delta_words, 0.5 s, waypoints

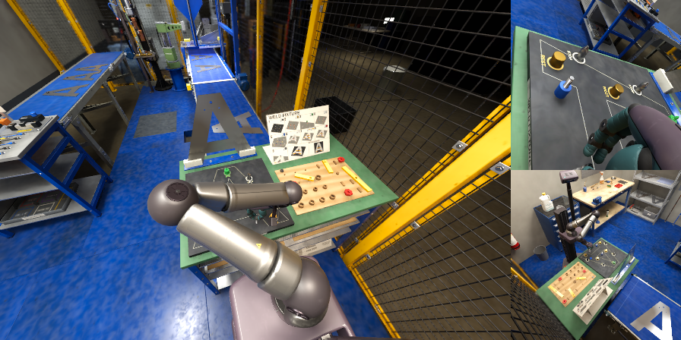R 6 665 359, 0 100 -1, -93 0 36, 9, tips 15 35 124, 23 59 125, 7 59 125, -10 40 66, -21 39 59. Base. Camera 758, 0 72 69, 100 0 0

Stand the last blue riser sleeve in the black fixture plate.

R right 3 up 20 away 7 tipaway 1 cw 1 tipright 1 open 23t500485500i500515500m500515500r500500500l500500500 B500500500
